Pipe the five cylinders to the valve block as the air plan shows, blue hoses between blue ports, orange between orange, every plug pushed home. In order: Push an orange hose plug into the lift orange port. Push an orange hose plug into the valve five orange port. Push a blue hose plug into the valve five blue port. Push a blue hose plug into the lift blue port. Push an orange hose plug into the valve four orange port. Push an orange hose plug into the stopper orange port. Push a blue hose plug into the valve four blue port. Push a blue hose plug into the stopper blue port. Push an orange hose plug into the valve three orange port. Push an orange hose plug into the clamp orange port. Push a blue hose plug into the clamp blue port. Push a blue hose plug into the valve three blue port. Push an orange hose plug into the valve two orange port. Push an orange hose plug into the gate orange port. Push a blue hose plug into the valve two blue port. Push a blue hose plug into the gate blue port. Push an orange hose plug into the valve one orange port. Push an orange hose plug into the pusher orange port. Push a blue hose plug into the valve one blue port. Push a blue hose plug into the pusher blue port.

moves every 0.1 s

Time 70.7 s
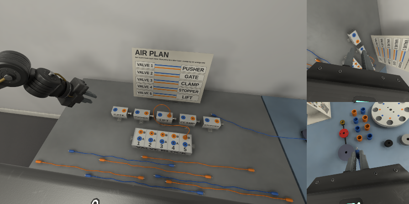C554 R706657311564576492487500401011e650584257 L430629349534586537568450554022e355565292

R530496431500502503500
R529496431501502503500
R521495434501502504500
R497496444501503508500
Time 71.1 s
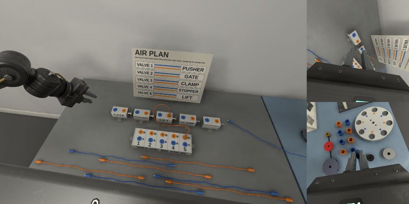C554 R717655281560579490484500401011e657574236 L430629349533586537568450554022e354565292

R470496460502504512500
R445497486503506516500
R430498506503506517500
R423500517503506517500
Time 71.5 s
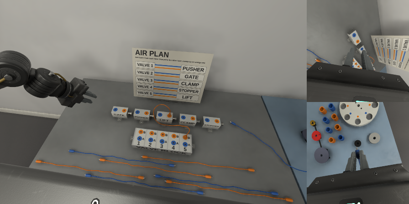C554 R696654275543590490477501403011e660564228 L430629349533586537568450554022e355565292

R422501519504506517500
R423500520505506517500e499504511
R423499520505506518500e500500512
R422498521505506519500e500499513
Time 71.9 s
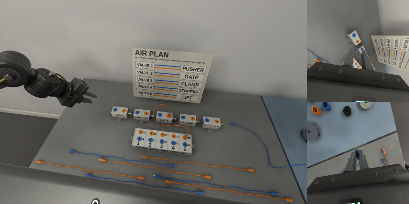C554 R665654282521598494469501405011e659565231 L430629349533586537568450554022e355565292

R422499521506506520500e499502511
R421499522508507521500e499503507
R422500522509507522500
R422500522510507523500
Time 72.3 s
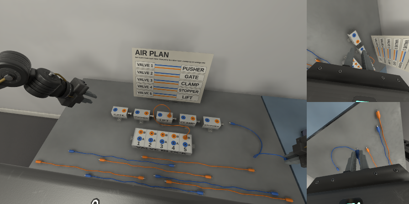C554 R635654290493600503460500408011e659566233 L430629349533586537568450554022e355565292

R422498523511507524500
R422498522512507524500
R421497523513508523500
R422497523513508522500
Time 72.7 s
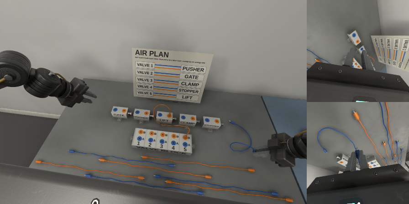C554 R604653297465591520451500413011e659570233 L430629349533586537568450554022e355565292

R423497523513509521500
R424498522513510518500
R424498521512511516500
R425498520511511514500
